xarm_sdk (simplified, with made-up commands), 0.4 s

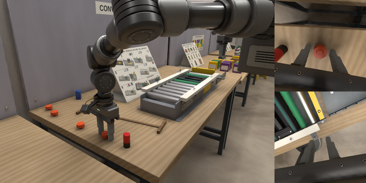R 410 -340 1047, 0 0 -100, 0 -100 0, 30. L 409 581 836, 0 0 -100, 100 1 0, 51. Base. Camera -114 916 1214, 69 -65 -33, -69 -73 1
right.set_servo_cartesian([410.3, -339.8, 1046.7, 180.0, -0.1, -0.2])
right.set_gripper_position(229)
left.set_servo_cartesian([408.6, 580.6, 836.2, 180.0, 0.1, 90.8])
left.set_gripper_position(390)
base.move(0.0, 0.0, 0.0)

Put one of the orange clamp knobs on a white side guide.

left.set_servo_cartesian([408.7, 580.7, 836.0, 180.0, 0.1, 91.2])
left.set_gripper_position(0)
base.move(-0.1, 0.0, 0.0)
